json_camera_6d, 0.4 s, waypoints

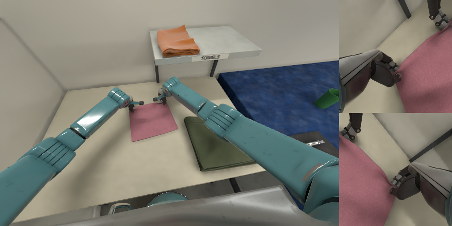R -39 -65 754, 1 64 77, -36 -71 60, 9, tips 17 39 121, 21 61 123, 4 66 124. L -220 -17 717, 1 64 77, 26 74 -62, 8, tips 17 -40 120, 21 -60 123, 4 -65 124. Base. Head -8 52. Camera 570, 0 -61 -79
{"right": {"position": [-0.039, -0.065, 0.754], "rotation": [-0.933, 0.283, -0.223, -0.360, -0.713, 0.602], "gripper": 0.009, "thumb": [0.017, 0.039, 0.121], "index": [0.021, 0.061, 0.123], "middle": [0.004, 0.066, 0.124]}, "left": {"position": [-0.220, -0.017, 0.717], "rotation": [0.966, -0.203, 0.158, 0.257, 0.742, -0.619], "gripper": 0.008, "thumb": [0.017, -0.040, 0.120], "index": [0.021, -0.060, 0.123], "middle": [0.004, -0.065, 0.124]}, "base": [0.000, 0.000, 0.000], "head": [-0.139, 0.909]}

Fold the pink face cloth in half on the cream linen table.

{"right": {"position": [-0.038, -0.063, 0.753], "rotation": [-0.933, 0.283, -0.222, -0.360, -0.713, 0.602], "gripper": 0.008, "thumb": [0.016, 0.037, 0.123], "index": [0.021, 0.059, 0.125], "middle": [0.004, 0.062, 0.125]}, "left": {"position": [-0.220, -0.016, 0.716], "rotation": [0.967, -0.203, 0.158, 0.257, 0.742, -0.619], "gripper": 0.008, "thumb": [0.016, -0.037, 0.123], "index": [0.021, -0.060, 0.124], "middle": [0.004, -0.062, 0.124]}, "base": [0.000, 0.000, 0.000], "head": [-0.138, 0.909]}
